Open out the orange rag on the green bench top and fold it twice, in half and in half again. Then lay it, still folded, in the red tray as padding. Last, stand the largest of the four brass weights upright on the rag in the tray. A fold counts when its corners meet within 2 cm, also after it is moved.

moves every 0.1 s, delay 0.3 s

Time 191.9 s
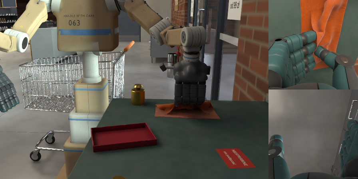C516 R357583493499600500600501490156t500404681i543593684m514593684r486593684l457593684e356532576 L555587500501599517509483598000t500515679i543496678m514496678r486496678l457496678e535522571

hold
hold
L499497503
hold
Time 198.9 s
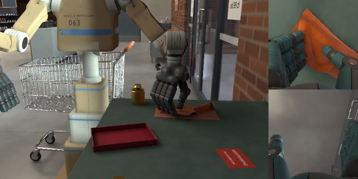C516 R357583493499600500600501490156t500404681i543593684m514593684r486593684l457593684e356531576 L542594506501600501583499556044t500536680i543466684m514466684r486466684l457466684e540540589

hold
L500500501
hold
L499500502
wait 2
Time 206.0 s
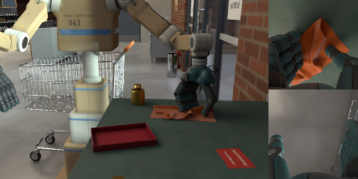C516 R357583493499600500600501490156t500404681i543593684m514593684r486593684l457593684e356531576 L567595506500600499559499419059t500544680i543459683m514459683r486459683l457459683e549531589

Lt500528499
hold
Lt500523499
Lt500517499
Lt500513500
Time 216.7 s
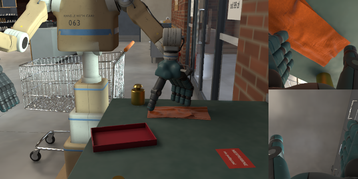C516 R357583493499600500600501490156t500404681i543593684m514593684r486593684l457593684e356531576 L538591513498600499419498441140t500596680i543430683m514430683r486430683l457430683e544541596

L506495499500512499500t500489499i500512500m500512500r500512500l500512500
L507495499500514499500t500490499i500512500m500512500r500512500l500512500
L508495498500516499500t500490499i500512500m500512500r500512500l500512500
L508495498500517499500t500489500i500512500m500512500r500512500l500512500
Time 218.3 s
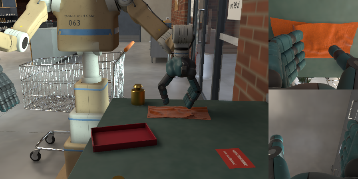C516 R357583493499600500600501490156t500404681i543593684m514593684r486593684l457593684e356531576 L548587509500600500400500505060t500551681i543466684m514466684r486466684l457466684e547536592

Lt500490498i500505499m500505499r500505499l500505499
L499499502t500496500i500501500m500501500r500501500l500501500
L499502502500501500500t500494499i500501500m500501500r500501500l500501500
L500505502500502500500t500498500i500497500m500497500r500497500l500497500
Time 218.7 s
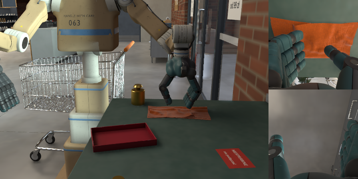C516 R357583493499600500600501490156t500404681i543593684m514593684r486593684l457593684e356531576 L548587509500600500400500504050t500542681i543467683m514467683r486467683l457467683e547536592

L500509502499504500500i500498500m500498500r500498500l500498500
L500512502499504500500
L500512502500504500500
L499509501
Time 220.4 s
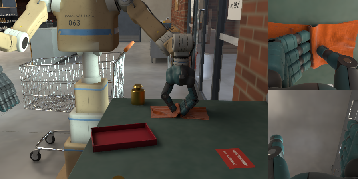C516 R357583493499600500600501490156t500404681i543593684m514593684r486593684l457593684e356531576 L548596509499600500401499512007t500518679i543486679m514486679r486486679l457486679e545539593

Li500512496m500512496r500512496l500512496
hold
hold
hold
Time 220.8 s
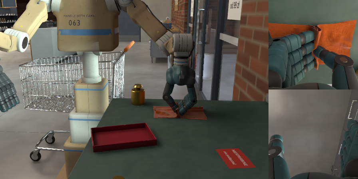C516 R357583493499600500600501490156t500404681i543593684m514593684r486593684l457593684e356531576 L549596509500600500401500512000t500515679i543493679m514493679r486493679l457493679e545539593

Lm500509495r500509495
L499498502
L499495502
L499489502
L499480501
L499474501
L499471501
L500470502
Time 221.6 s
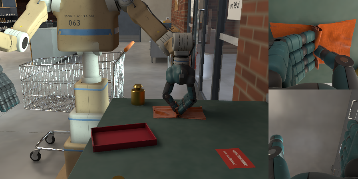C516 R357583493499600500600501490156t500404681i543593684m514593684r486593684l457593684e356531576 L549594510500600500401500511000t500516680i543494679m514494679r486494679l457494679e545538593

L499470501
L500470501
L499470502
L499470502
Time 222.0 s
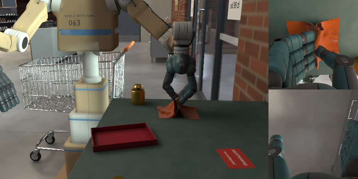C516 R357583493499600500600501490156t500404681i543593684m514593684r486593684l457593684e356531576 L549581510500600500401500511000t500516680i543494679m514494679r486494679l457494679e549533592

L499472501
L500475501
L500481502
L499488502
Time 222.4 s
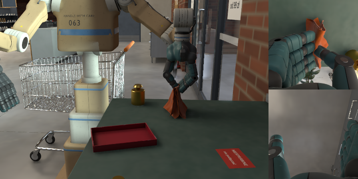C516 R357583493499600500600501490156t500404681i543593684m514593684r486593684l457593684e356531576 L549571510500600500401500511000t500516680i543494679m514494679r486494679l457494678e551529590

hold
hold
hold
L499497502
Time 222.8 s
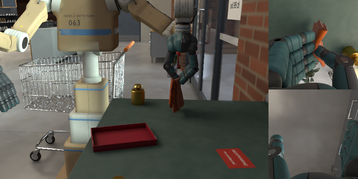C516 R357583493499600500600501490156t500404681i543593684m514593684r486593684l457593684e356531576 L549563510500600500401500511000t500516680i543494679m514494679r486494679l457494678e553525589

hold
hold
hold
hold
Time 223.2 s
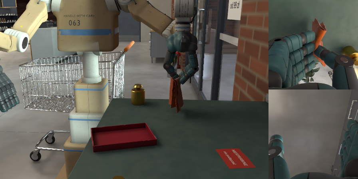C516 R357583493499600500600501490156t500404681i543593684m514593684r486593684l457593684e356531576 L549563510500600500401500511000t500516680i543494679m514494679r486494679l457494678e553525589

hold
hold
hold
hold
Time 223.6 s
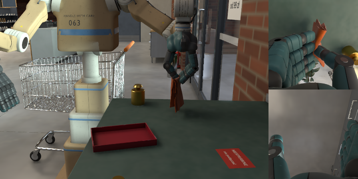C516 R357583493499600500600501490156t500404681i543593684m514593684r486593684l457593684e356531576 L549563510500600500401500511000t500516680i543494679m514494679r486494679l457494678e553525589

hold
hold
hold
hold
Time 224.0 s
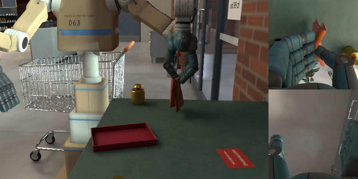C516 R357583493499600500600501490156t500404681i543593684m514593684r486593684l457593684e356531576 L549563510500600500401500511000t500516680i543494679m514494679r486494679l457494678e553525589

hold
hold
hold
hold
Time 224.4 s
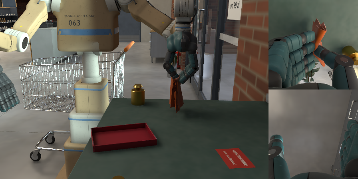C516 R357583493499600500600501490156t500404681i543593684m514593684r486593684l457593684e356531576 L549563510500600500401500511000t500516680i543494679m514494679r486494679l457494678e553525589

hold
hold
L495498502500500502500
L491498503500500504500
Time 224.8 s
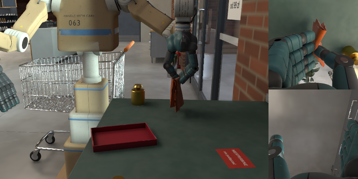C516 R357583493499600500600501490156t500404681i543593684m514593684r486593684l457593684e356531576 L549563510500600500401500511000t500516680i543494679m514494679r486494679l457494678e553525589

L484499504501500507500
L478499505501500511500
L476500505501500513500
L478500505501500513500
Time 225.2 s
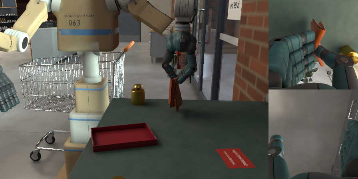C516 R357583493499600500600501490156t500404681i543593684m514593684r486593684l457593684e356531576 L545563510494600501401494511000t500516680i543494679m514494679r486494679l457494678e553525589

L487502504501500511500
L498504503501500508500
L511507501
L520509500
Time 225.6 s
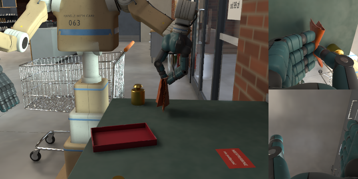C516 R357583493499600500600501490156t500404681i543593684m514593684r486593684l457593684e356531576 L536564511478597503403477512000t500516680i543494678m514494678r486494678l457494678e553525589

L524510500
L524511500
L524512500
L523513499
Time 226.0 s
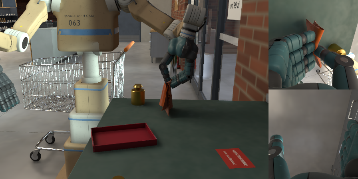C516 R357583493499600500600501490156t500404681i543593684m514593684r486593684l457593684e356531576 L542568511472596504405472511000t500516680i543494678m514494678r486494678l457494678e554524590

L522513500
L521514500
L520514500
L517513500
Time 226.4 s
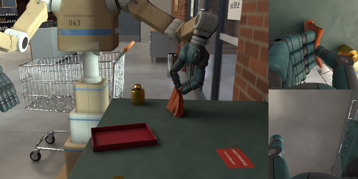C516 R357583493499600500600501490156t500404681i543593684m514593684r486593684l457593684e356531576 L553574510472596504405472511000t500516680i543494678m514494678r486494678l457494678e555523590

L515513500499500498500
L514513501499500497500
L514513501
L513513501
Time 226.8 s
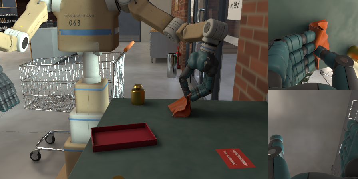C516 R357583493499600500600501490156t500404681i543593684m514593684r486593684l457593684e356531576 L562581509472596504405472511000t500516680i543494678m514494678r486494678l457494678e554522587

L513512501499500498500
L512510501
L508506501500499498500
L504503502
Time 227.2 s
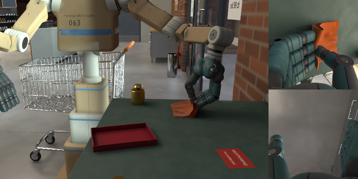C516 R357583493499600500600501490156t500404681i543593684m514593684r486593684l457593684e356531576 L568588509474596503404474512000t500516680i543494678m514494678r486494678l457494678e551520584

L501500503
L499498504499500499500
L498497503
hold
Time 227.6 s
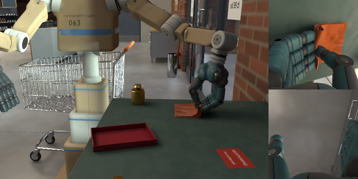C516 R357583493499600500600501490156t500404681i543593684m514593684r486593684l457593684e356531576 L572592508475597504404475511000t500516680i543494678m514494678r486494678l457494678e549518580

hold
hold
hold
hold
L497496504
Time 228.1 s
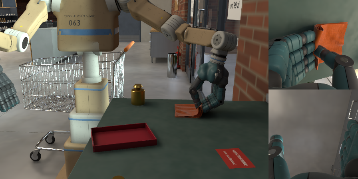C516 R357583493499600500600501490156t500404681i543593684m514593684r486593684l457593684e356531576 L573592508476597503404476512000t500516680i543494678m514494678r486494678l457494678e549518580

hold
hold
L498497503
hold
Lt500516501i500487504m500487504r500487504l500487504
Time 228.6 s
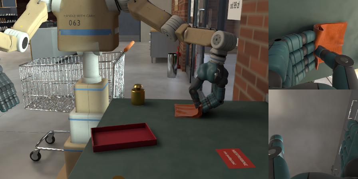C516 R357583493499600500600501490156t500404681i543593684m514593684r486593684l457593684e356531576 L572592508476597503404476511000t500516680i543494678m514494678r486494678l457494678e550519581

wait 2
Lt500513500i500488502m500488502r500488502l500488502
Li500489501m500489501r500489501l500489501
Li500489501m500489501r500489501l500489501
Li500489501m500489501r500489501l500489501
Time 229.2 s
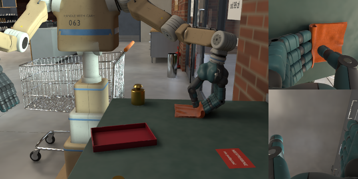C516 R357583493499600500600501490156t500404681i543593684m514593684r486593684l457593684e356531576 L572592508476597503404476511018t500527681i543483682m514483682r486483682l457483682e550519581

Li500488501m500488501r500488501l500488501
Li500489500m500489500r500489500l500489500
Li500492500m500492500r500492500l500492500
hold
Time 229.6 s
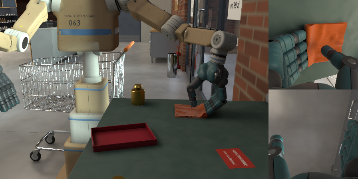C516 R357583493499600500600501490156t500404681i543593684m514593684r486593684l457593684e356531576 L572592508476597503404476512039t500534680i543470683m514470683r486470683l457470683e550519581

hold
hold
L498493503
L499489503
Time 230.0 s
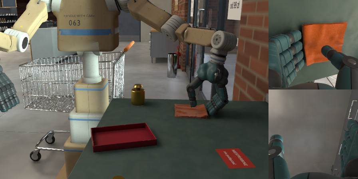C516 R357583493499600500600501490156t500404681i543593684m514593684r486593684l457593684e356531576 L572592508476597503404476512049t500535680i543460683m514460683r486460683l457460683e550519581

L501485504499504499500
L501484504497510499500
L499486503495520500500
L498491503493530499500
L497495503491537499500
